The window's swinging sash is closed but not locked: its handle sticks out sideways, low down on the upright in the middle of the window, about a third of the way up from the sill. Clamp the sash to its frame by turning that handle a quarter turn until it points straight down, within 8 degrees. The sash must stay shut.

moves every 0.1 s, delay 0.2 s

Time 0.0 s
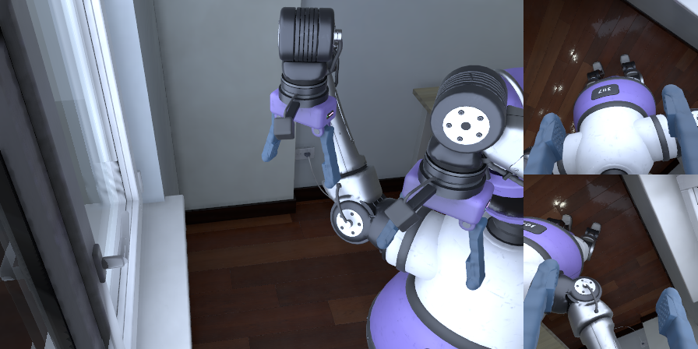C537 R514619411500600500419500559100e521602481 L551619363500600500419500559100e617601338

hold
R495503501501500503500
R487508503502499507500e493504502
R478514505504499512500
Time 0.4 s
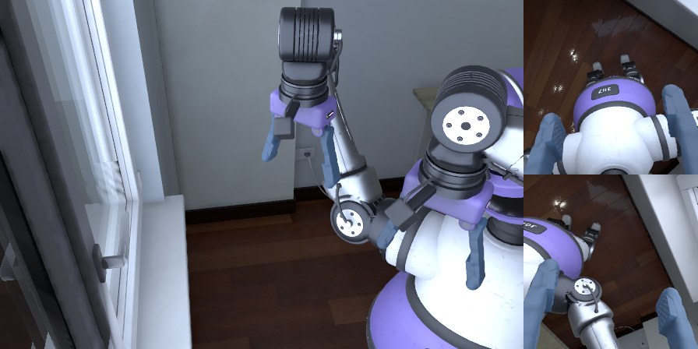C537 R513619411499600500419499559100e521602481 L551619363500600500419500559100e617601338

R469518506507499517500e485508502
R466520507508498520500
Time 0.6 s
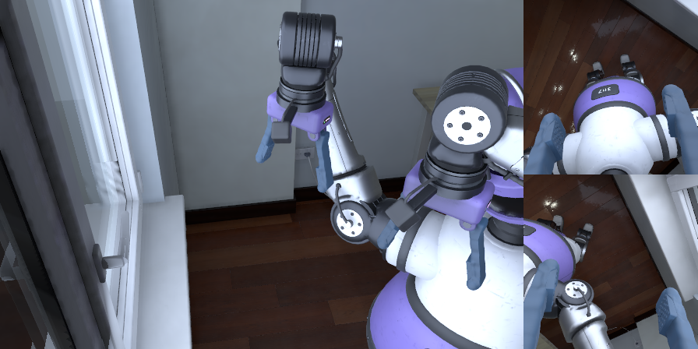C537 R510621411493600502419493558100e520603481 L551619362500600500419500559100e617601338

R466521507509498521500
R466521508510498521500
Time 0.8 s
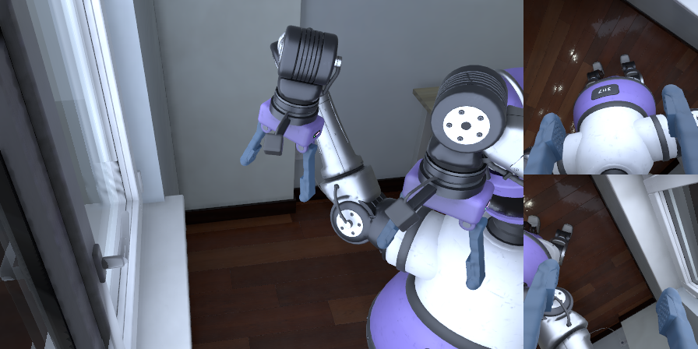C537 R501627413475596509421474556100e515605482 L551619363500600500419500559100e617601338

R465519508511498521500
R464519508511498520500
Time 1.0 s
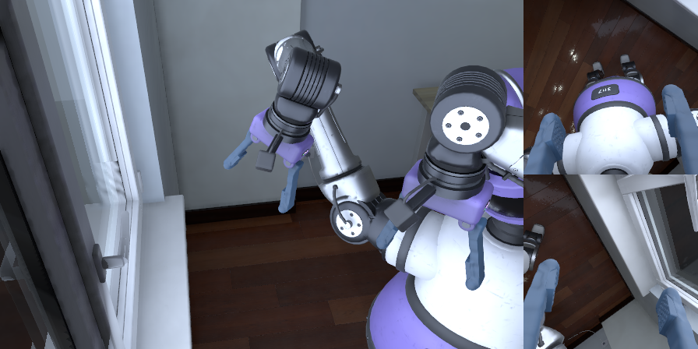C537 R495630414463592514424462553100e515606482 L551619363500600500419500559100e617601338

R465519507512498520500
R467519507512499519500
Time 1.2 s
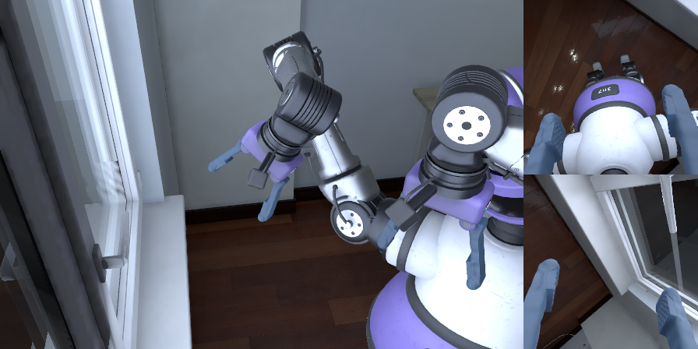C537 R487635416449584521431446548100e514607483 L551619363500600500419500559100e617601338

R468519507511499518500
R468519506510499517500
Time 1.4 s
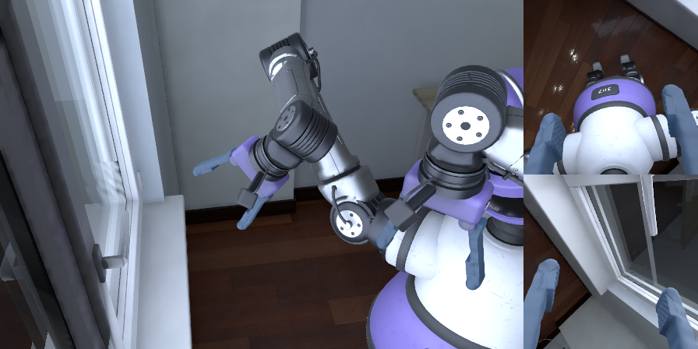C537 R479639418437573527439432542100e512607483 L551619363500600500419500559100e617601338

R469519505510499516500
R470518504510500515500
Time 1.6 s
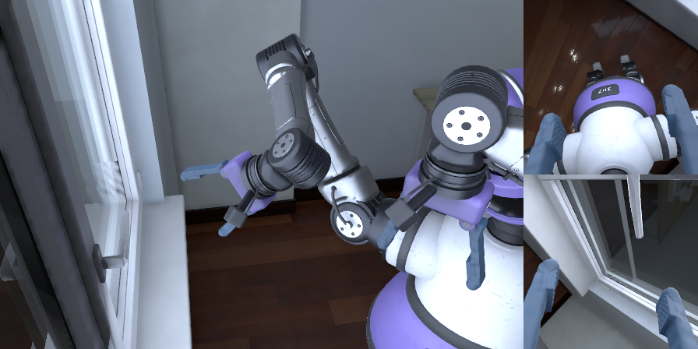C537 R472643419428561532449422535100e511608482 L551619362500600500419500559100e617601338

R471515504508500513500
R476512503506500509500
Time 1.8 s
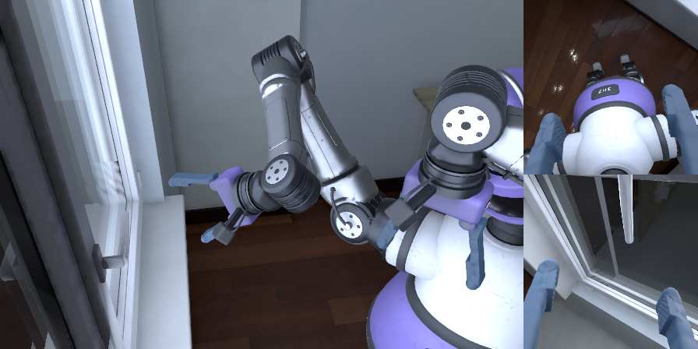C537 R465647420421550536459414529100e509608480 L551619363500600500419500559100e617601338

R483509503504500506500
R490505502503500504500
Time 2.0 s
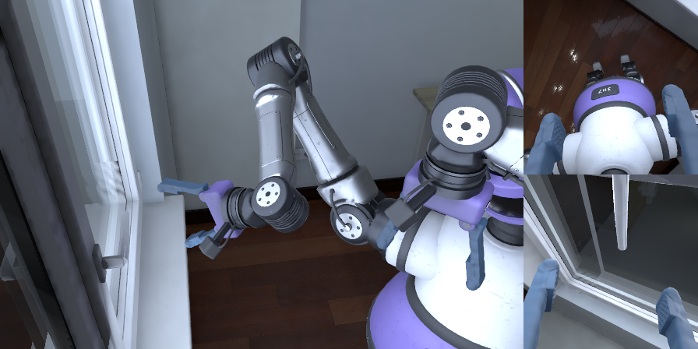C537 R459650421417540539467409524100e507608478 L551619362500600500419500559100e617601338

hold
hold
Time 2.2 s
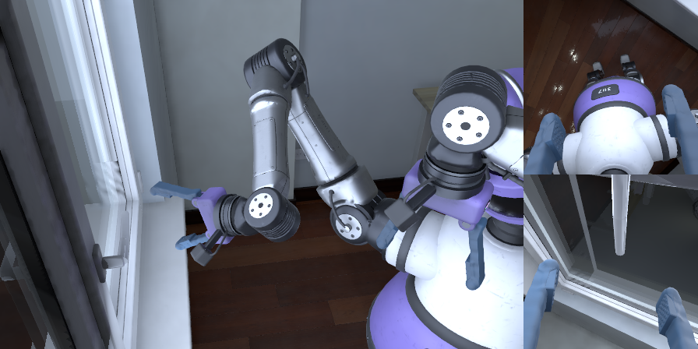C537 R456652421416536540470407521100e505608476 L551619363500600500419500559100e617601338

hold
R499501500500500501460
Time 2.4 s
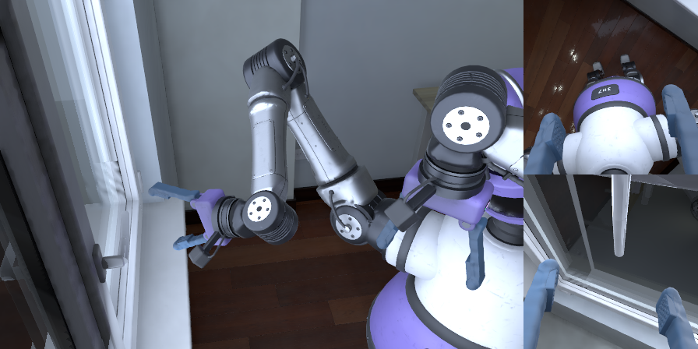C537 R456652421415535540471406520100e505608475 L551619362500600500419500559100e617601338

R493504502503499505460
R487506503506498509460
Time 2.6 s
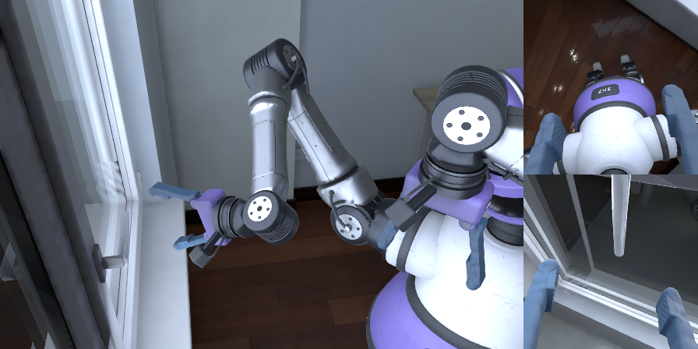C537 R456652421415535540471406520100e505608475 L551619363500600500419500559100e617601338

R483507503508498512460
R481508504509497513479
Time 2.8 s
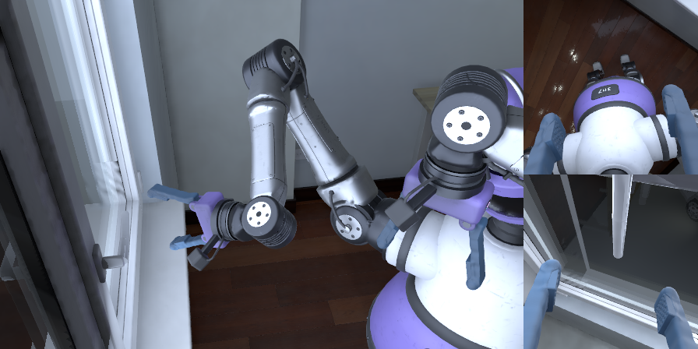C537 R454653422413529540476404517088e505607474 L551619363500600500419500559100e617601338

R479506504509497513500
R477504504507497511500
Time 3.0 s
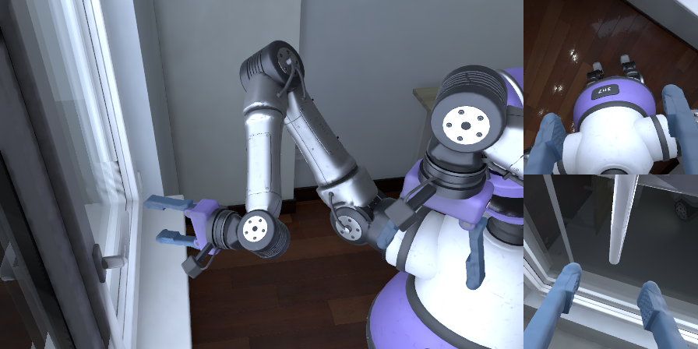C537 R449655423410518541485402510059e504607471 L551619363500600500419500559100e617601338

R475503504505498508500e491504494
R474502504
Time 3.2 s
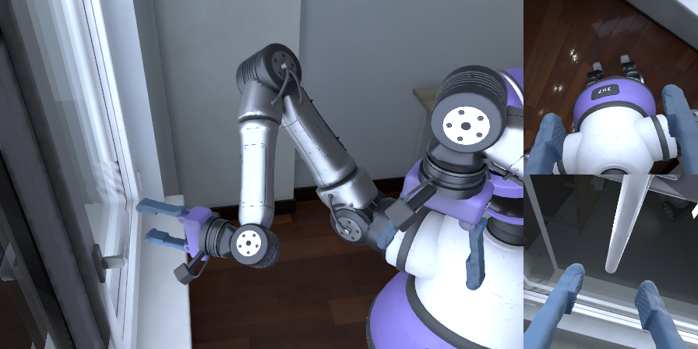C537 R445656424408507539494400504055e502606468 L551619363500600500419500559100e617601338

R478501503501500501500
R485500502
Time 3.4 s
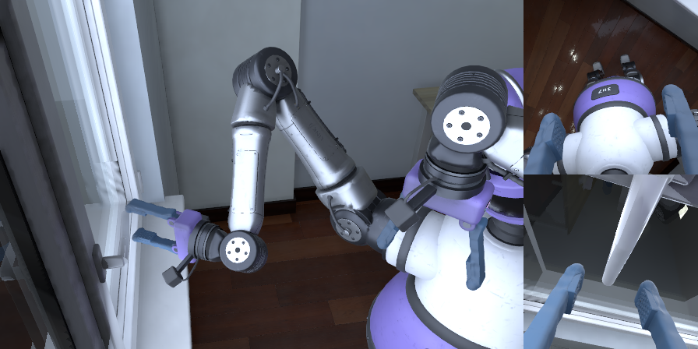C537 R439657425408501538499400501055e500607466 L551619362500600500419500559100e617601338

R493500501
hold
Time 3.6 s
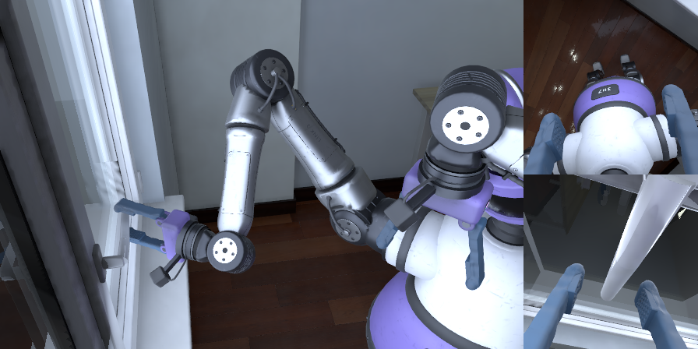C537 R434657425408500539500400500055e499608466 L551619363500600500419500559100e617601338

R500500500
hold
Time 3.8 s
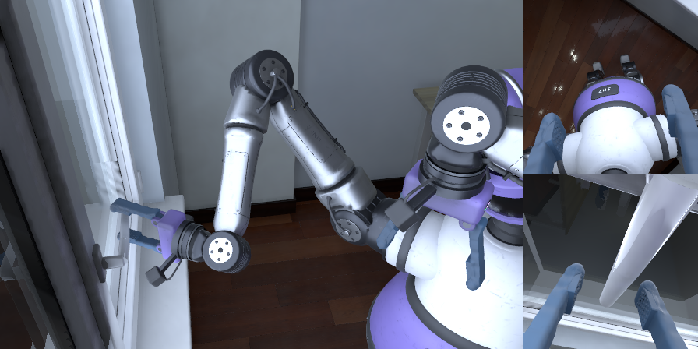C537 R433657425408500539500400500055e499608466 L551619362500600500419500559100e617601338

R500500500500500500460
R500500500500500500460
R500500500500500500460
R500500500500500500460
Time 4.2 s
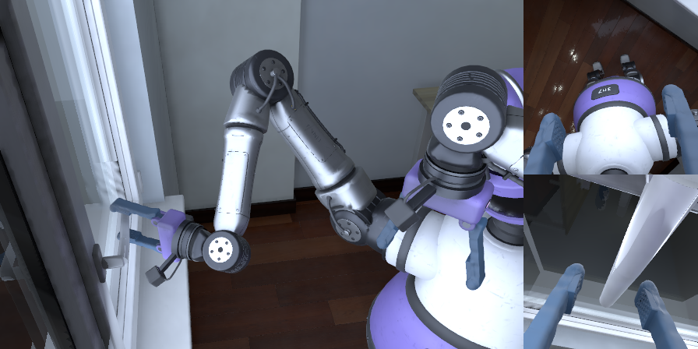C537 R433657425408500538500400500055e499608466 L551619363500600500419500559100e617601338

R500500500500500500469
hold
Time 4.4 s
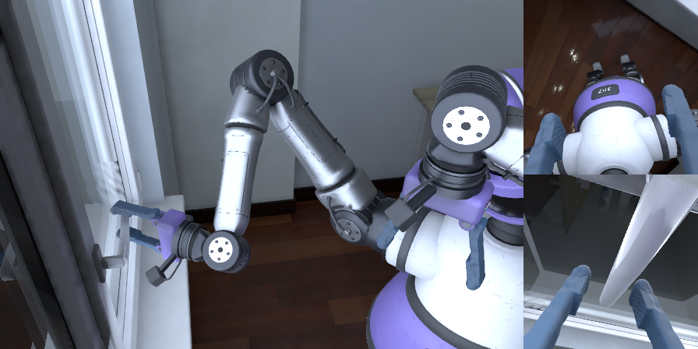C537 R433657425408500538500400500031e499608466 L551619363500600500419500559100e617601338

hold
hold
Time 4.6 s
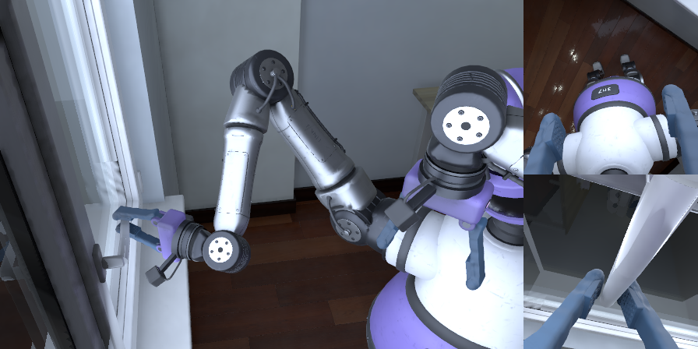C537 R433657425408500538500400500016e499608466 L551619363500600500419500559100e617601338

R500500500499500500500
R497503499496500500500
R495507498492500499500
